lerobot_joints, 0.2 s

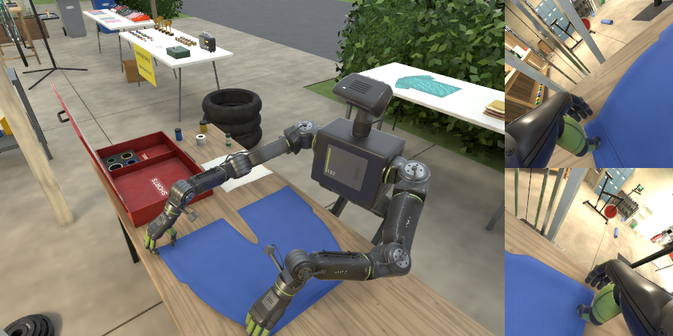R joints 71 26 -43 47 37 -69 20, 716 -320 31, 0 -1 -100, 98 -18 0, 43, tips 15 18 124, 21 76 126, 4 76 125, -12 76 122, -27 79 109. L joints 70 17 -54 63 43 -72 25, 679 113 34, 0 0 -100, -98 17 0, 43, tips 15 -18 125, 21 -76 126, 4 -76 125, -12 -76 122, -28 -79 109. Torso joints 296. Base. Camera 1023 401 890, -59 -56 -58, -69 72 0
{"right_j1.pos": 70.8, "right_j2.pos": 25.6, "right_j3.pos": -42.6, "right_j4.pos": 47.1, "right_j5.pos": 37.2, "right_j6.pos": -68.5, "right_j7.pos": 20.2, "right_grip.pos": 45, "right_thumb_x.pos": 15.3, "right_thumb_y.pos": 18.1, "right_thumb_z.pos": 124.0, "right_index_x.pos": 21.0, "right_index_y.pos": 75.8, "right_index_z.pos": 125.8, "right_middle_x.pos": 4.1, "right_middle_y.pos": 76.0, "right_middle_z.pos": 125.3, "right_ring_x.pos": -12.4, "right_ring_y.pos": 76.4, "right_ring_z.pos": 121.7, "right_little_x.pos": -27.4, "right_little_y.pos": 78.6, "right_little_z.pos": 109.3, "left_j1.pos": 70.0, "left_j2.pos": 17.0, "left_j3.pos": -53.6, "left_j4.pos": 63.1, "left_j5.pos": 42.6, "left_j6.pos": -72.3, "left_j7.pos": 25.4, "left_grip.pos": 45, "left_thumb_x.pos": 14.9, "left_thumb_y.pos": -17.8, "left_thumb_z.pos": 124.6, "left_index_x.pos": 21.0, "left_index_y.pos": -75.6, "left_index_z.pos": 125.6, "left_middle_x.pos": 4.1, "left_middle_y.pos": -76.1, "left_middle_z.pos": 125.2, "left_ring_x.pos": -12.4, "left_ring_y.pos": -76.4, "left_ring_z.pos": 121.6, "left_little_x.pos": -27.7, "left_little_y.pos": -78.5, "left_little_z.pos": 109.3, "t1.pos": 296.2, "forward.pos": 0.0, "left.pos": 0.0, "turn_left.pos": 0.0}

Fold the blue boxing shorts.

{"right_j1.pos": 70.8, "right_j2.pos": 25.6, "right_j3.pos": -42.6, "right_j4.pos": 46.9, "right_j5.pos": 37.1, "right_j6.pos": -68.4, "right_j7.pos": 20.1, "right_grip.pos": 45, "right_thumb_x.pos": 15.5, "right_thumb_y.pos": 18.0, "right_thumb_z.pos": 123.9, "right_index_x.pos": 21.0, "right_index_y.pos": 75.4, "right_index_z.pos": 125.8, "right_middle_x.pos": 4.0, "right_middle_y.pos": 75.7, "right_middle_z.pos": 124.8, "right_ring_x.pos": -12.4, "right_ring_y.pos": 76.2, "right_ring_z.pos": 121.7, "right_little_x.pos": -27.3, "right_little_y.pos": 78.9, "right_little_z.pos": 109.4, "left_j1.pos": 69.9, "left_j2.pos": 17.0, "left_j3.pos": -53.6, "left_j4.pos": 62.9, "left_j5.pos": 42.6, "left_j6.pos": -72.2, "left_j7.pos": 25.3, "left_grip.pos": 45, "left_thumb_x.pos": 15.5, "left_thumb_y.pos": -18.3, "left_thumb_z.pos": 124.8, "left_index_x.pos": 21.0, "left_index_y.pos": -75.8, "left_index_z.pos": 125.6, "left_middle_x.pos": 4.1, "left_middle_y.pos": -76.3, "left_middle_z.pos": 125.2, "left_ring_x.pos": -12.4, "left_ring_y.pos": -76.2, "left_ring_z.pos": 121.6, "left_little_x.pos": -27.6, "left_little_y.pos": -79.2, "left_little_z.pos": 109.3, "t1.pos": 296.1, "forward.pos": 0.0, "left.pos": 0.0, "turn_left.pos": 0.0}
